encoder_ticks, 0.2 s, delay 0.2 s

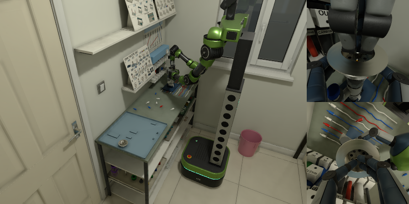R joints 5 18 101 -30 -91 -138, 589 -324 1043, 0 0 -100, -57 82 0, 1, tips 0 -10 145, 12 6 146, -12 9 147. L joints -38 27 52 84 -51 5, 585 -321 1000, 62 -74 -26, -76 -65 0, 69, tips 0 42 145, 12 -45 147, -12 -44 147. Torso joints 737. Base. Camera -169 1647 1980, 37 -74 -56, -89 -45 0
2108,2250,3202,1712,1017,474,1,0,-10,145,12,6,146,-12,9,147,1611,2355,2638,3006,1464,2101,69,0,42,145,12,-45,147,-12,-44,147,737,0,0,2048

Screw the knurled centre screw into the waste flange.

2108,2245,3195,1711,1027,480,0,0,-3,142,12,1,144,-12,2,143,1611,2355,2639,3005,1464,2101,54,0,25,142,12,-29,146,-12,-30,146,738,0,0,2048
